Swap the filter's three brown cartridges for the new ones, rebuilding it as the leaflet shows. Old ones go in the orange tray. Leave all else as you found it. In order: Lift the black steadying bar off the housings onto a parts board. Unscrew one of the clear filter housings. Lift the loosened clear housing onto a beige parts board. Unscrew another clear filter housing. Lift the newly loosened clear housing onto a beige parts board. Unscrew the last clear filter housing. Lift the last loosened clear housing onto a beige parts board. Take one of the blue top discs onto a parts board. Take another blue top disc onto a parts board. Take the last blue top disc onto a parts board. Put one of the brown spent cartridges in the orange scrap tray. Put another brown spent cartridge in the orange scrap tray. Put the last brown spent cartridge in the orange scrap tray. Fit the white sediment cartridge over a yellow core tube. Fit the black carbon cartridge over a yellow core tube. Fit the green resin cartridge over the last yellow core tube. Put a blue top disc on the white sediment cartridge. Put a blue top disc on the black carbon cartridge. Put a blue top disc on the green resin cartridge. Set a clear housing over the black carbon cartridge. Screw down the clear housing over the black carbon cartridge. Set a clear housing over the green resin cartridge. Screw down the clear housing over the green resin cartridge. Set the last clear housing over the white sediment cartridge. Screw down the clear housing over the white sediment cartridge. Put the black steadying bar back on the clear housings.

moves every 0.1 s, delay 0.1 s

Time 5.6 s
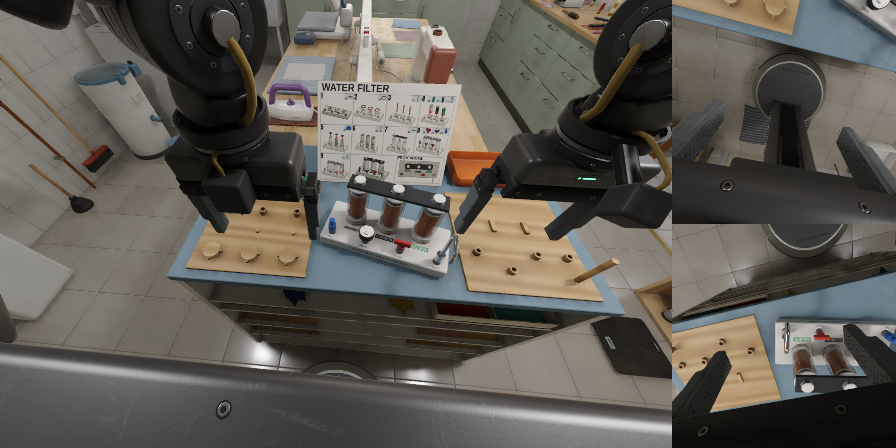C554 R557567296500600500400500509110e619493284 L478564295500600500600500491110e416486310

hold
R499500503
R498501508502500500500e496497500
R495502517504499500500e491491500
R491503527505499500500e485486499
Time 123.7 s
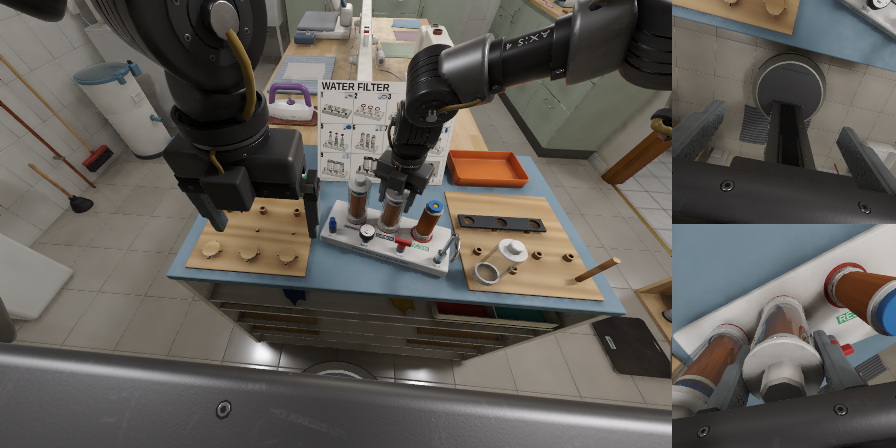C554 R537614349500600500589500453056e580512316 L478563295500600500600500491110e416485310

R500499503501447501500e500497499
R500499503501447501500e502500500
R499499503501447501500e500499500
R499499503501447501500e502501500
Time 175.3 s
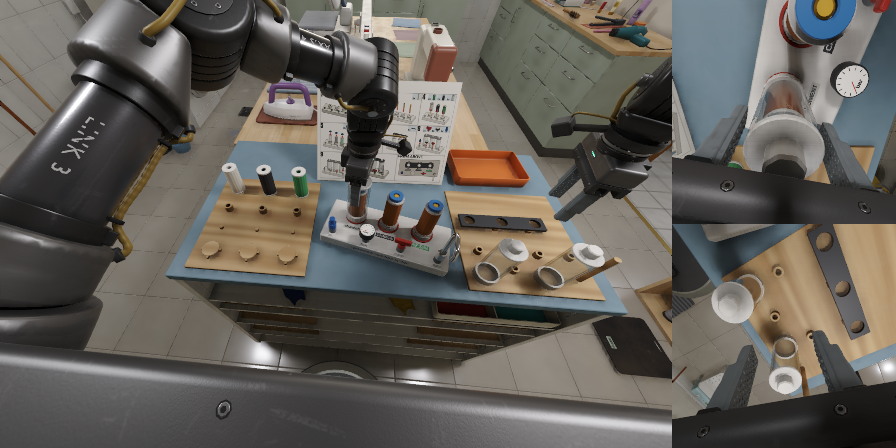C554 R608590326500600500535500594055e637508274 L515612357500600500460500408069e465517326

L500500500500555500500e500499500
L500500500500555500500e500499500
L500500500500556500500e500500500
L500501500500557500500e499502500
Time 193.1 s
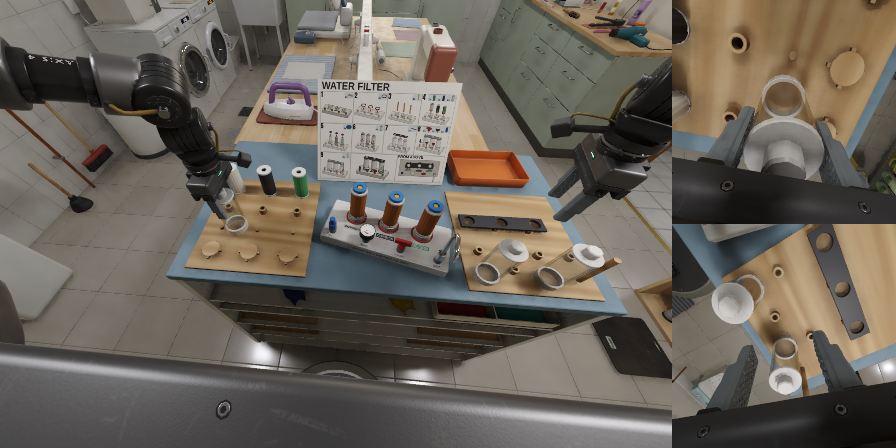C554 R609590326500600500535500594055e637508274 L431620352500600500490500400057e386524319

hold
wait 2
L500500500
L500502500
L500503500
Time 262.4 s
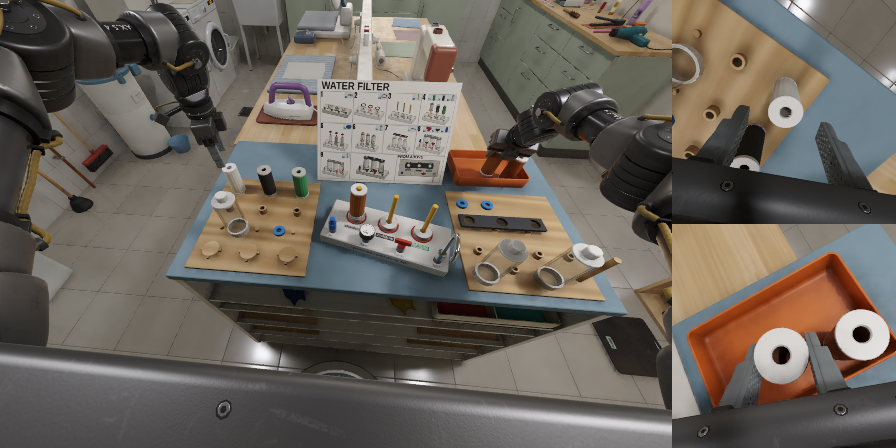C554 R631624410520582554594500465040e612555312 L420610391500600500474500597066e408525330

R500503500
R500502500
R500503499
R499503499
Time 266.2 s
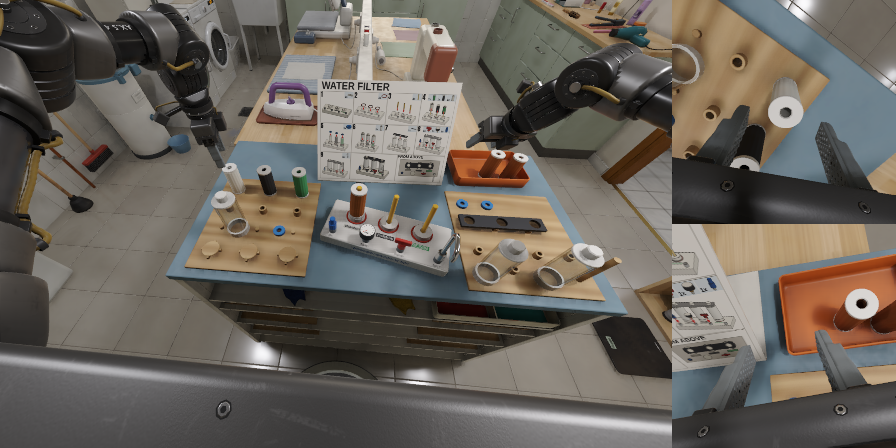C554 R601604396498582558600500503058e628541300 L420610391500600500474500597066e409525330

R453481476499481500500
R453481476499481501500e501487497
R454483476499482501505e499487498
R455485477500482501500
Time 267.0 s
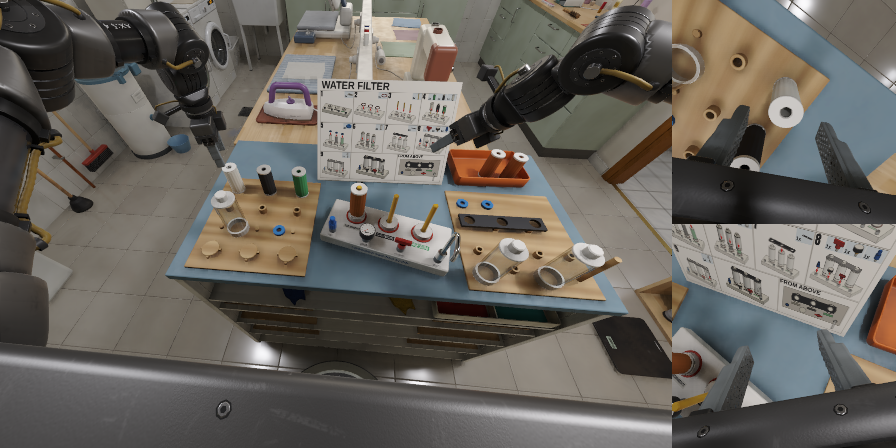C554 R566591378471582550586499551063e628534299 L420609391500600500474500597066e409525330

R458504484499481501515
R458504484500482501500
R459505484500482500492
R458505483500481500500
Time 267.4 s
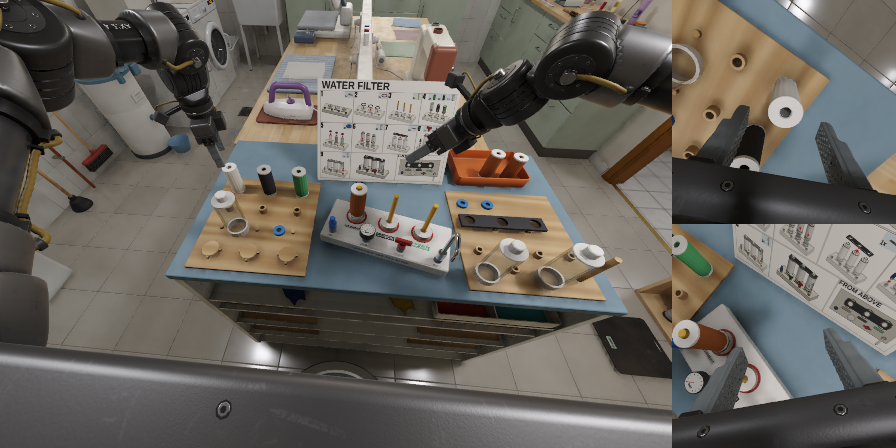C554 R549593372459582540570500571076e623535303 L420610391500600500474500597066e409525330

R459505483500482500500
R459505483500482500500e481499513
R460505483500482500500
R461507484500483501500
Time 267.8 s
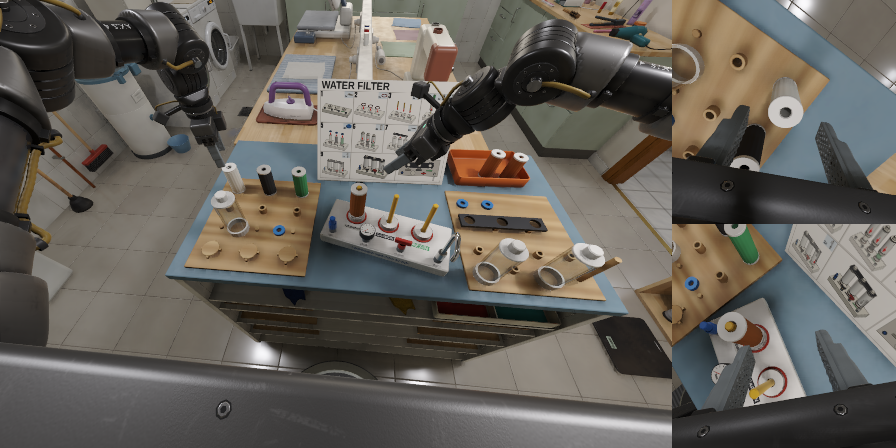C554 R532595365451582529550500586060e616536309 L420610391500600500474500597066e409525330

R463511484500485501500
R468514487500488500500
R474516490500491500500
R482515494500495500500
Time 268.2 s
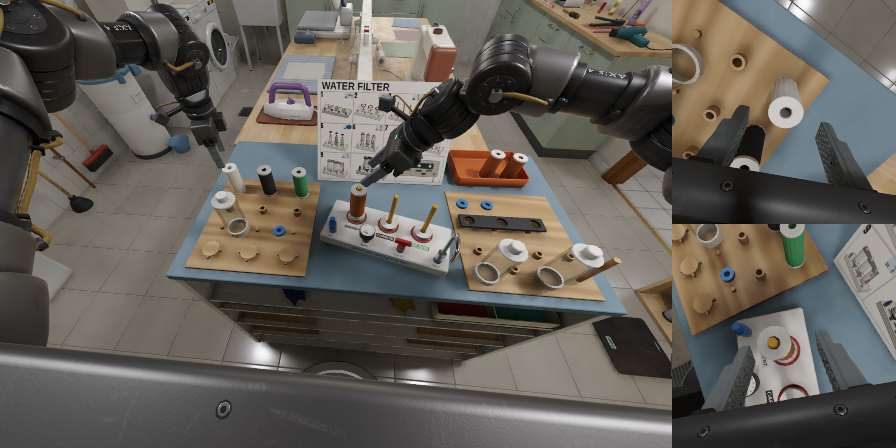C554 R518599359446582518531500595060e608538314 L420610391500600500474500597066e409525330

R489512496
R496506498
R499502499
hold
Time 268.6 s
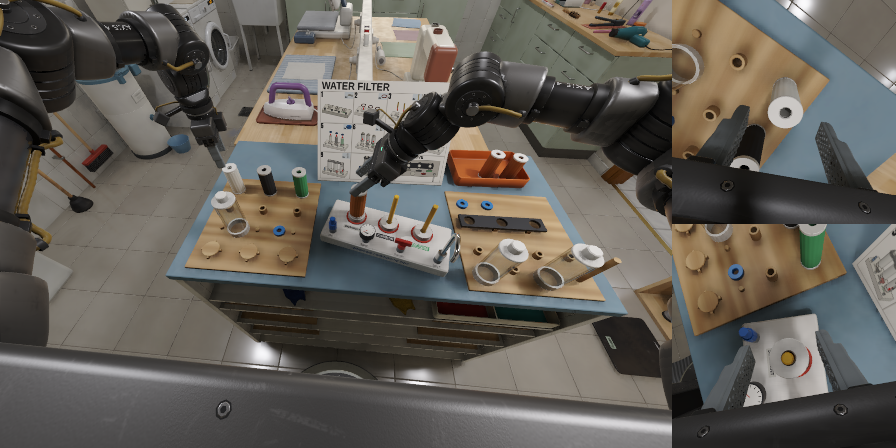C554 R512604358445582516527500596060e604541316 L420610391500600500474500597066e409525330

hold
R500502500500500500503
R500505500500500500496
R500509500
R500513500499500500492
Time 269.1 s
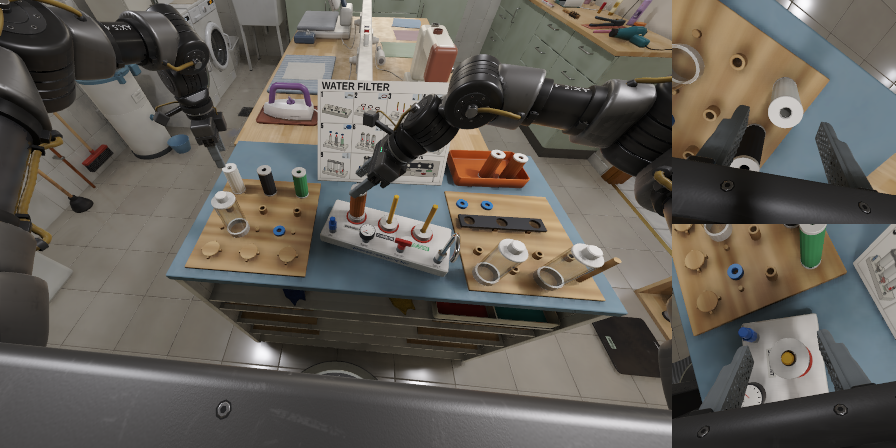C554 R512605358445582516527500596063e604542316 L420610391500600500474500597066e409525330

R501517500
R501519500
R501518500
R500516499
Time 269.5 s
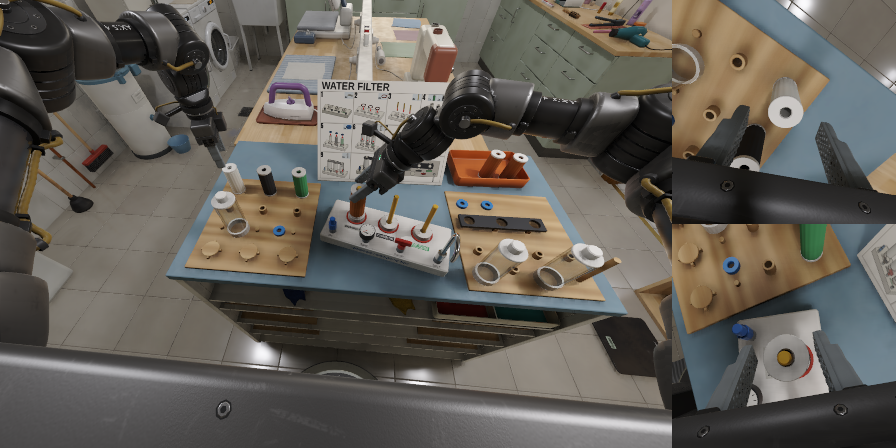C554 R512611358445582515527501596055e604546316 L420610391500600500474500597066e409525330

R500511499
R500507499
R500503500
hold
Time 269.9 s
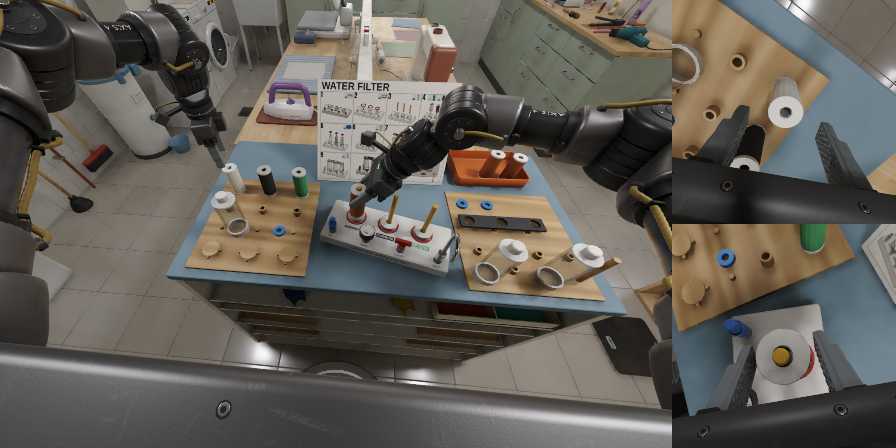C554 R512616358445582515527501596055e604549317 L420610391500600500474500597066e409525330

hold
R500500500500499500460
R500500500500499500460
R500500500500500500460
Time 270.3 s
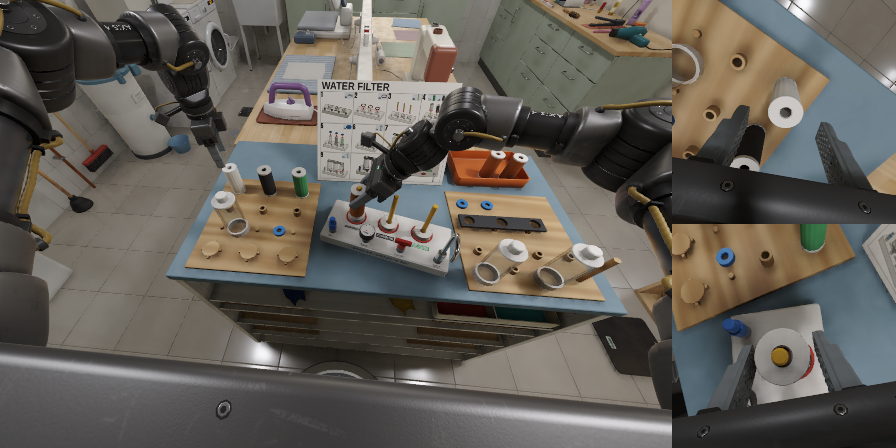C554 R512616358445582514526501597047e604549317 L420610391500600500474500597066e409525330

R500499500500500500460
hold
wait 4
R500497500
R500494500
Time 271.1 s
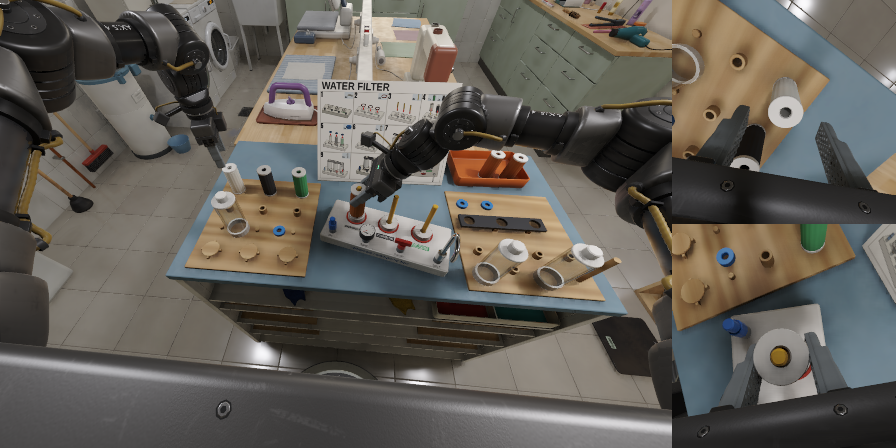C554 R512616358445582514526501597040e603549317 L420610391500600500474500597066e409525330

R500491499
R500489499
R500487499
R500484500
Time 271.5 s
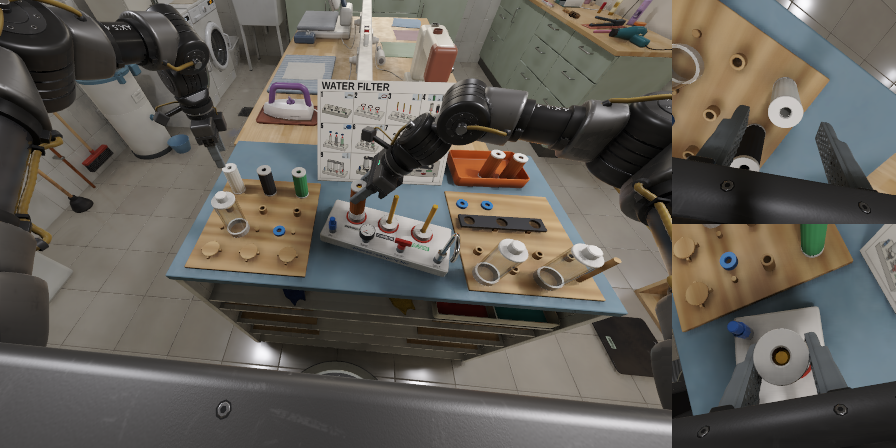C554 R512613358445582514526500597040e604547317 L420610391500600500474500597066e409525330

R500482500
R501480500
R500479499
R500477499
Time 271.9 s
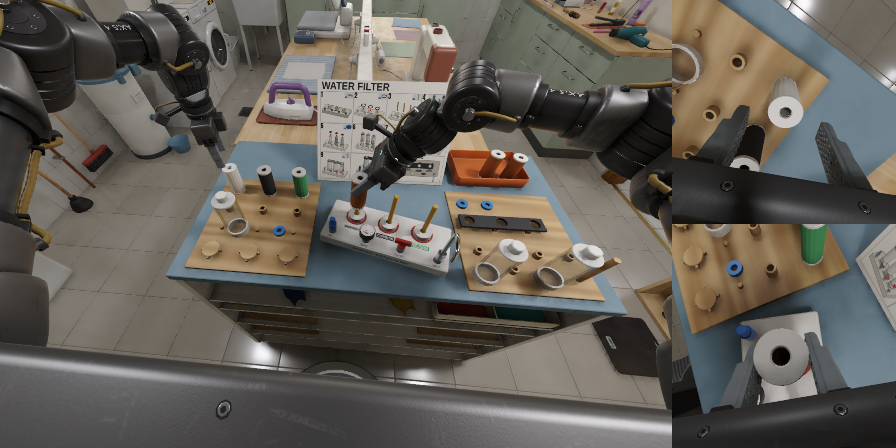C554 R513606358445582514526501597040e604543316 L420610391500600500474500597066e409525330

R500478500
R500478500e500483498
R499477500e499483498
R499477500e499484497
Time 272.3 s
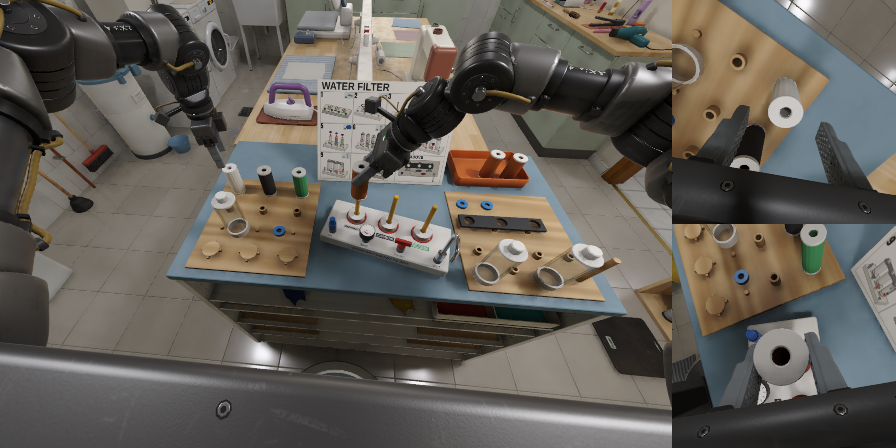C554 R512597358445582514526501597040e604538316 L420610391500600500474500597066e409525330

R500479500e499487497
R500480500e500488497
R500483499e500489498
R501488499
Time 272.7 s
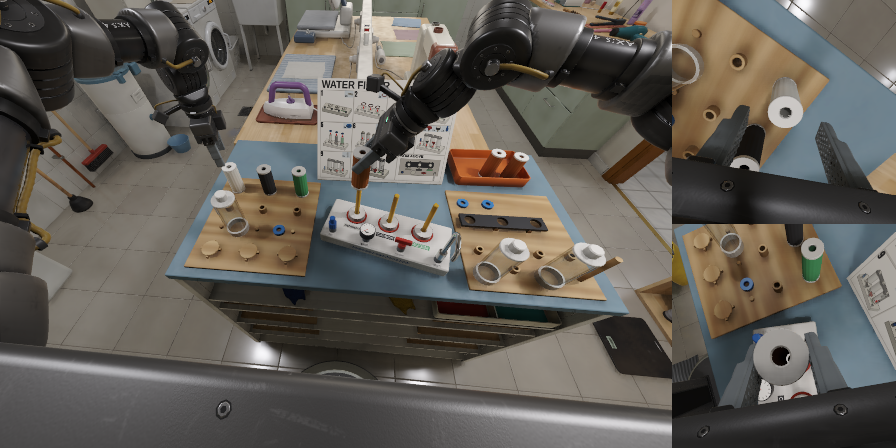C554 R512588358445582515526501597040e603531314 L420609391500600500474500597066e409525330

R501492500
hold
hold
hold
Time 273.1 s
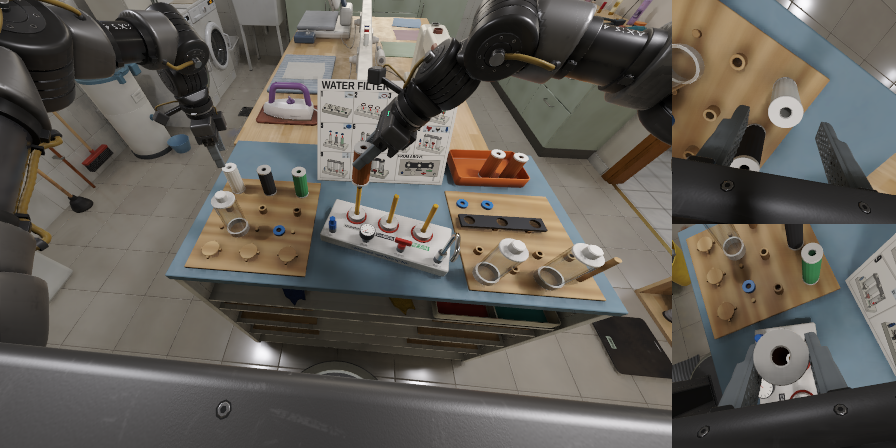C554 R513586358445582514526501597040e603529314 L420610391500600500474500597066e409525330

R504500502500502500500
R510499504500505500500
R520499509500509500500
R529499513500512500500
R537499516501515500500
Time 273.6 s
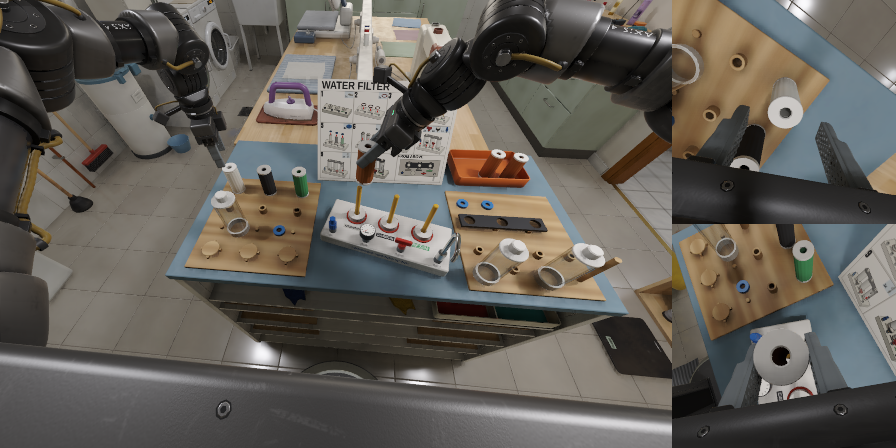C554 R516585359446582518532501595040e606529313 L420610391500600500474500597066e409525330

R541499518501517500500
R543498519500519500500
R543498519500519500500
R544498519500519500500
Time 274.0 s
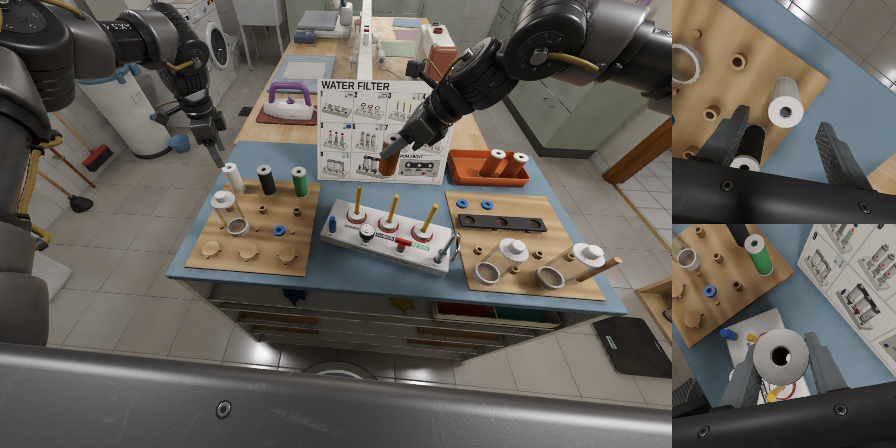C554 R532585366451582530552500585040e614530308 L420610391500600500474500597066e408525330

R544498519500519500500
R545498519500519500500
R545498519500519500500
R545500519501518500500
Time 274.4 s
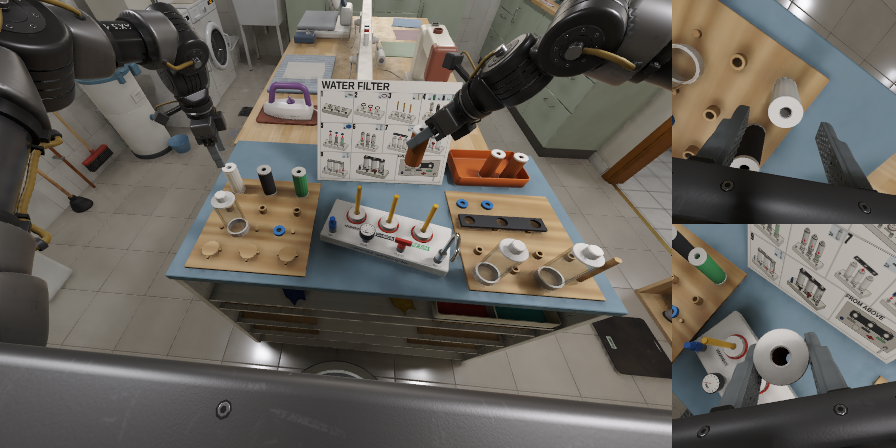C554 R549584374460582541573501569040e622530303 L420610391500600500474500597066e409525330

R544502520501518500500e510498492
R542506520500519499500e506500495
R540508521500519499500e503502498
R538513521500519500500
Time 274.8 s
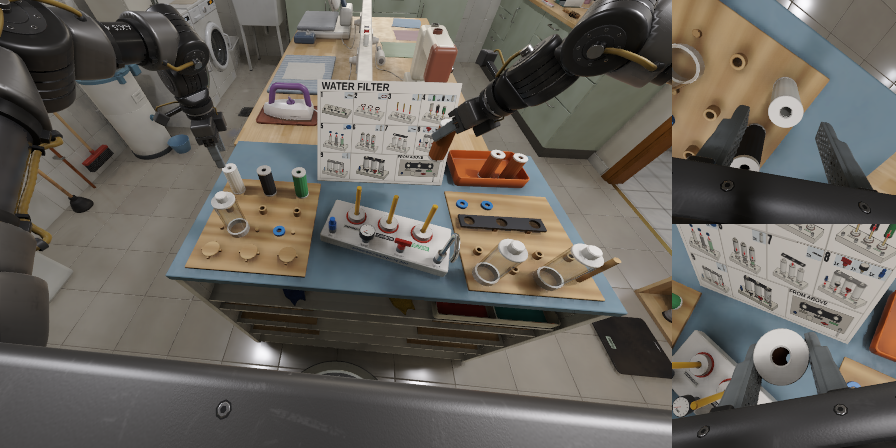C554 R567586382472582550588500548040e626531300 L420610391500600500474500597066e408525330

R538515522500519500500
R538517522500519500500
R537517522501518500500
R537518521501519500500
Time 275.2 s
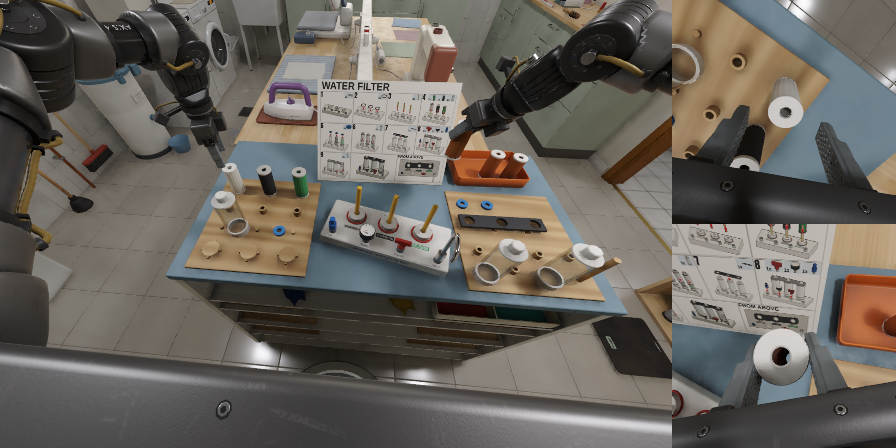C554 R582591390486582555597501524040e626534301 L420610391500600500474500597066e408525330

R537517521500519499500
R538517521500519499500
R537517520500518499500
R535519519500517500500
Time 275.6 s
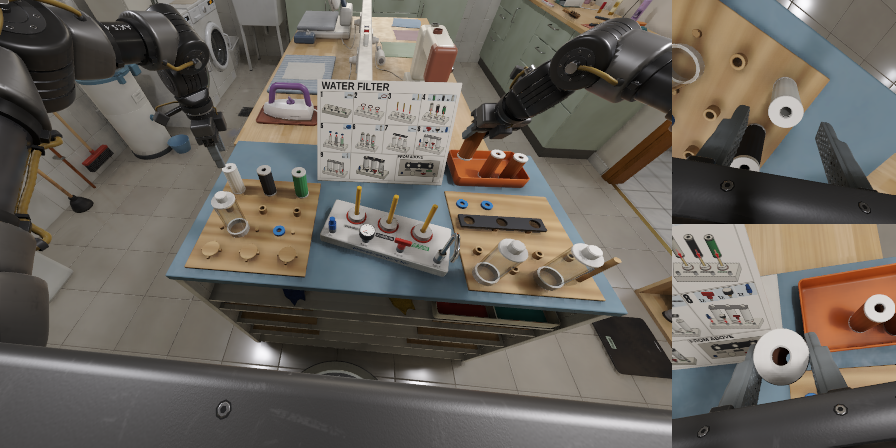C554 R597599399500582557600501499040e623538304 L420610391500600500474500597066e408525330

R532520518500516500500
R524523515501512500500
R517526512501509499500
R509529508
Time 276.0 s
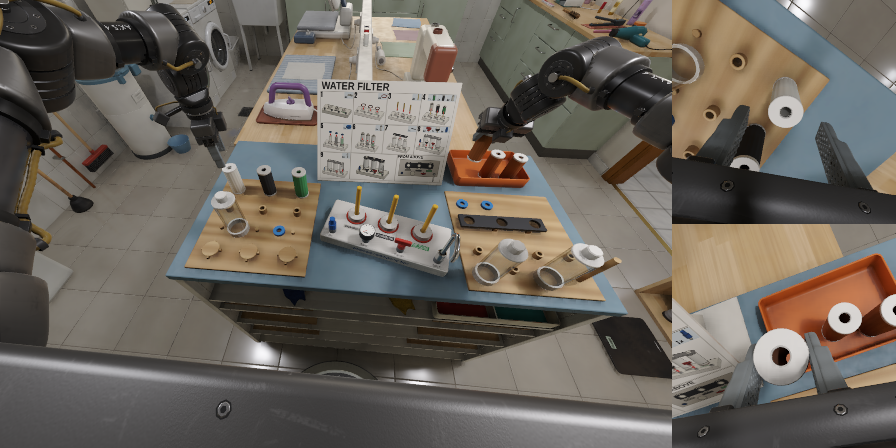C554 R610607406512582556597501477040e618543308 L420610391500600500474500597066e408525330

R503531505500502500500
R500530502
R500525502
R500518501
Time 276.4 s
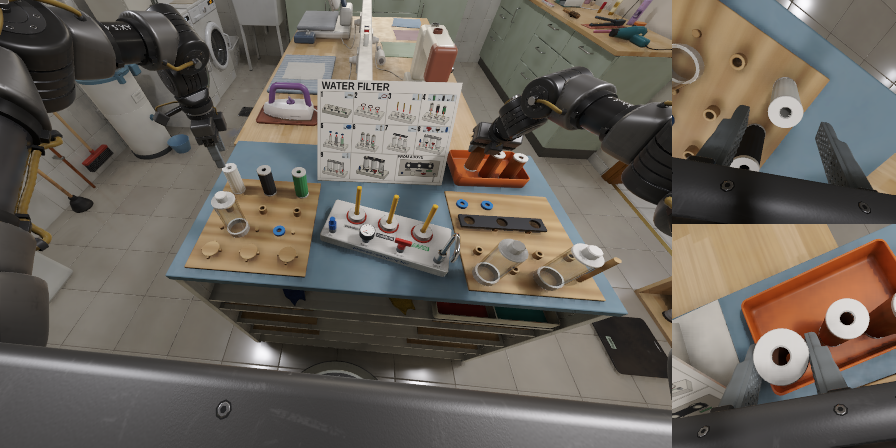C554 R613619408515582555596500473040e615550311 L420610391500600500474500597066e408525330

R499512501
hold
hold
hold
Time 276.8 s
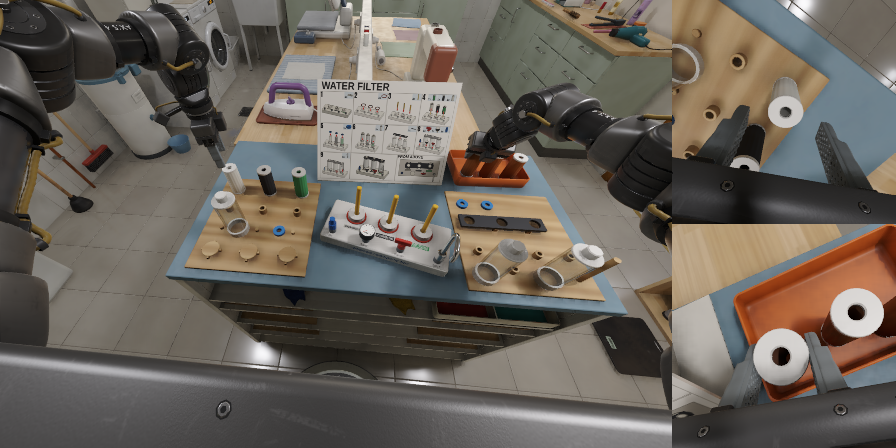C554 R613625409515582555596500473040e614554311 L420610391500600500474500597066e408525330

hold
R500501500
R500502500
R500503499
R500503499
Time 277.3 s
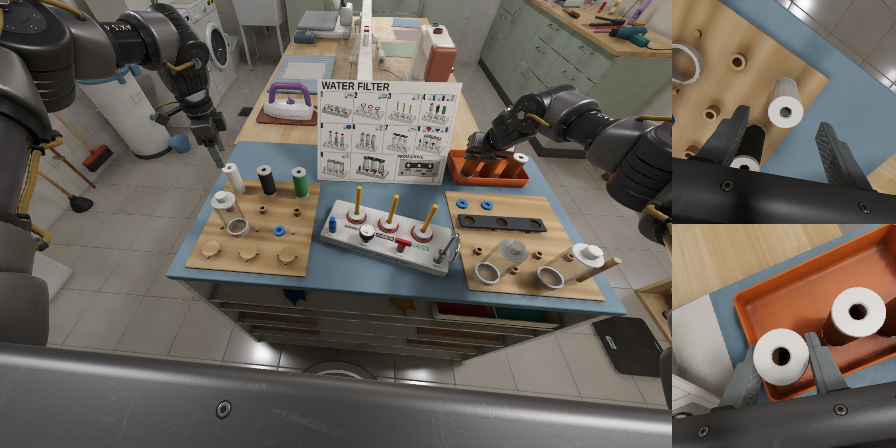C554 R613625409515582555596501473040e614554311 L420610391500600500474500597066e408525330

R500503499
R500503500
R500503500
R500503500
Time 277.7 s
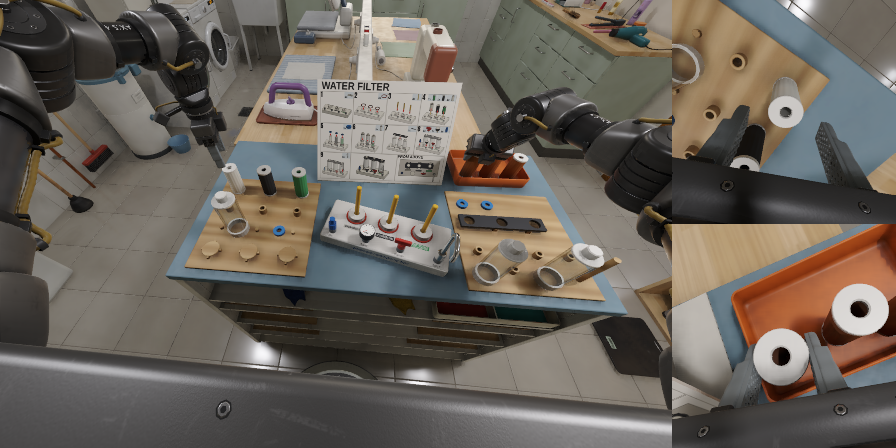C554 R613627409515582555596501473040e614555311 L420610391500600500474500597066e408525330

R500503500
R500503500
R500503499
R500503499
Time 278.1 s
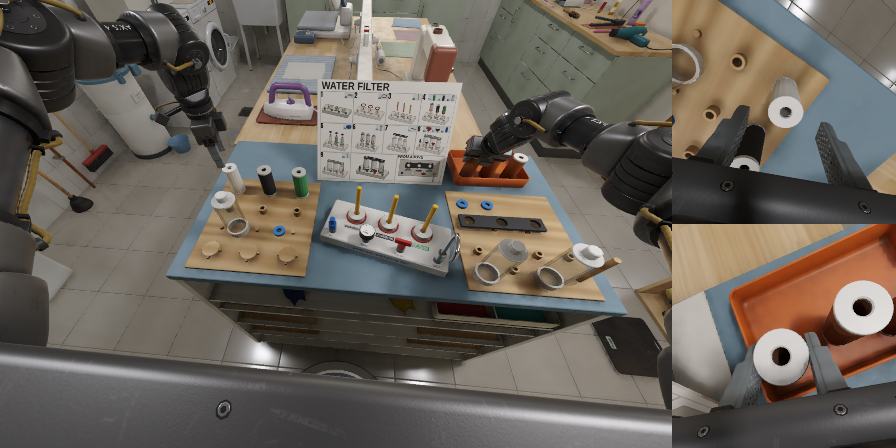C554 R613628409515582555596501473040e613556311 L420610391500600500474500597066e408525330

R500503500
R500504500
R500504500
R500499500
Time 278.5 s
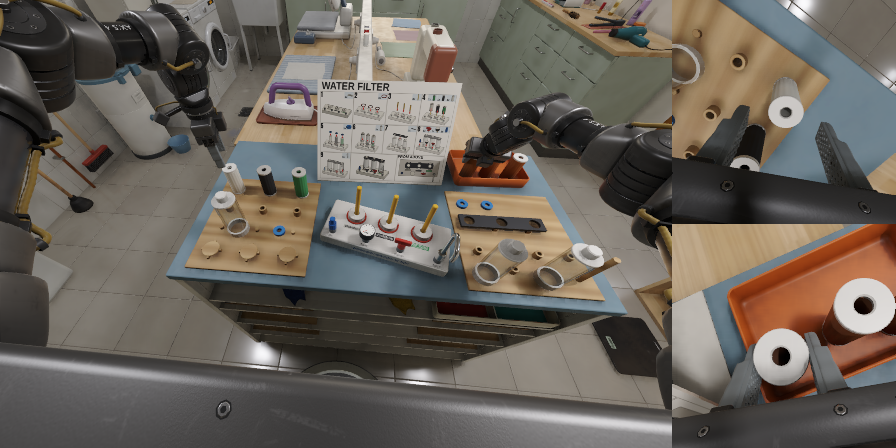C554 R613629409515582555596500473040e613556312 L420610391500600500474500597066e409525330

hold
hold
hold
hold
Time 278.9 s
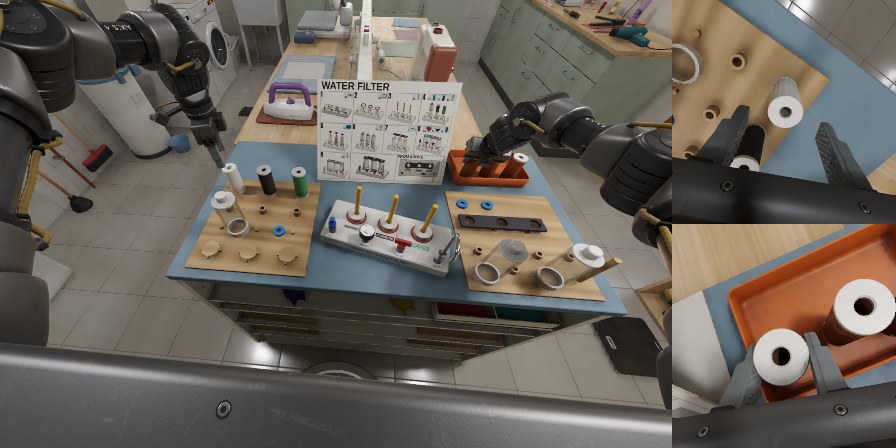C554 R613629409515582555596501473040e613556311 L420610390500600500474500597066e408525330

hold
R500500500500500500514
R500500500500500500510
hold
hold
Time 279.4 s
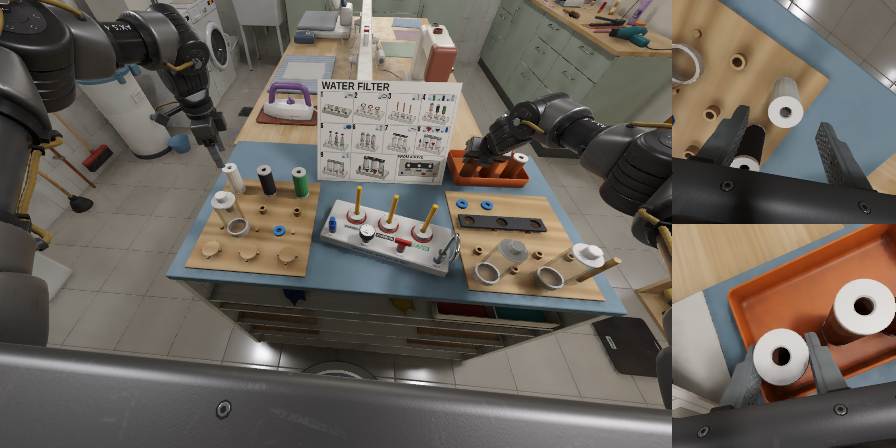C554 R613629409515582555596501473045e613556311 L420610391500600500474500597066e408525330

hold
hold
R500497500
R500493500
R500485500
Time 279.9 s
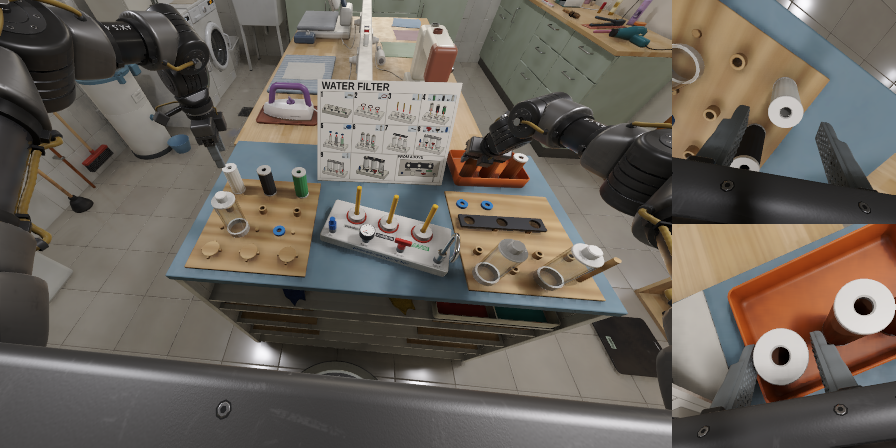C554 R613629409515582555596500473050e613556311 L420610391500600500474500597066e408525330

R500479499
R500474498500499500500
R500474495499497500500
R501477492497493499500
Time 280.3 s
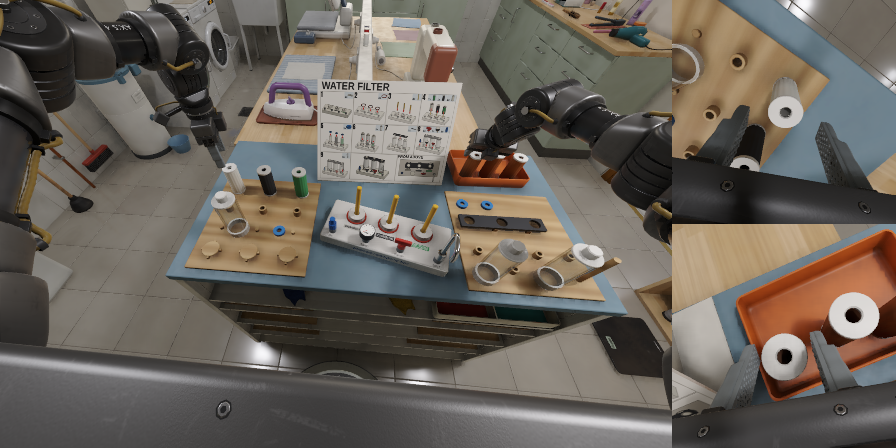C554 R613621409515582555596500474050e614552311 L420610391500600500474500597066e409525330

R502483488495490499500
R502488484494486500500
R502491481493484500503
R503493479492482499500
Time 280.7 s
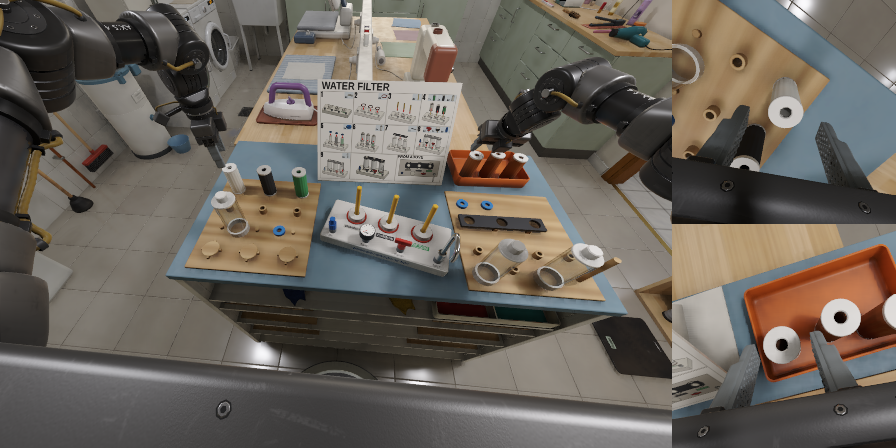C554 R613614404508585552599499486050e618546308 L420610391500600500474500597066e409525330

R503493479492482499500
R503493479492482499496
R502493480492483500495
R503493479492483500500
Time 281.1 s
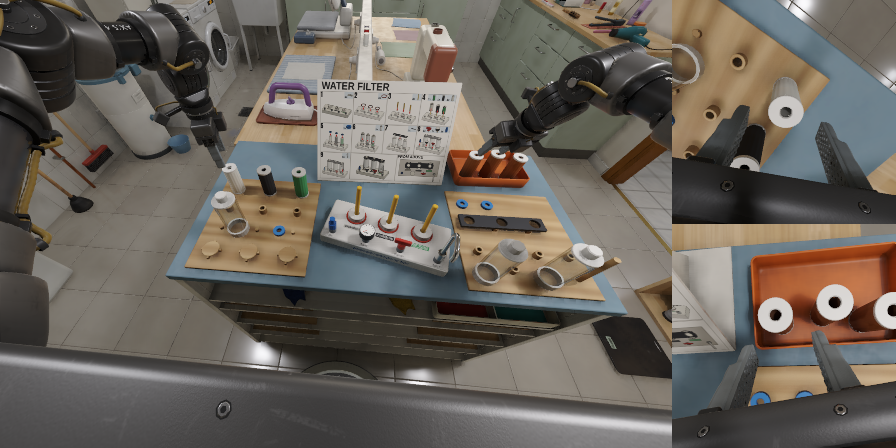C554 R614611396498590544599497511052e622542305 L420610391500600500474500597066e408525330

R504494479492483499500
R503496480492482498500
R503499481492482498500
R503504483492483497500
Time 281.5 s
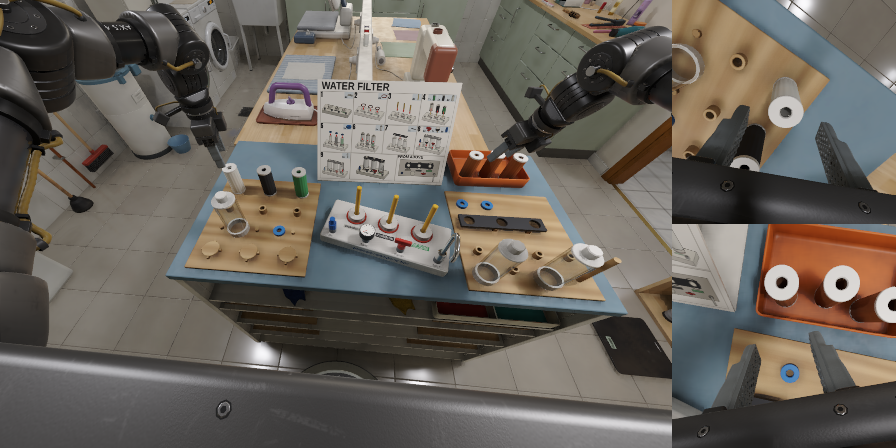C554 R615609388490594533594498535048e622538304 L420610391500600500474500597066e408525330

R502509485493483495500
R502513486493483494500
R502514486493483494503
R502514487493484494500
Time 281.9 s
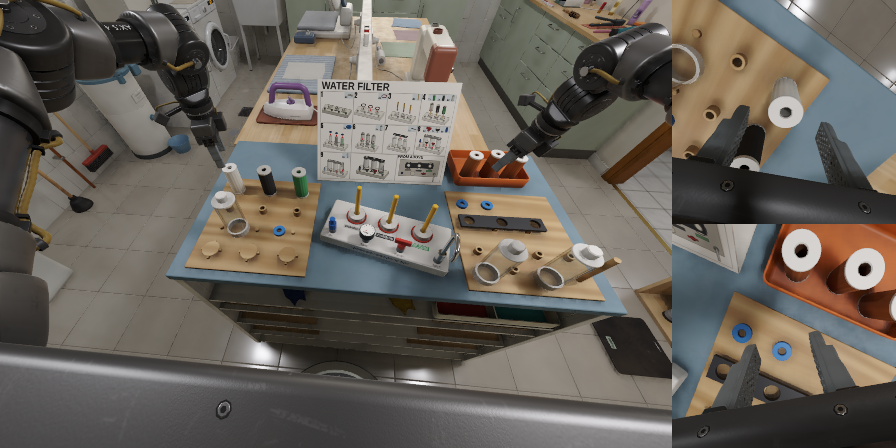C554 R617612382489597520583498556048e619536306 L420610391500600500474500597066e409525330

R502515487493483494500
R503515487493483494495
R503515487493483494500
R503513488494485494500
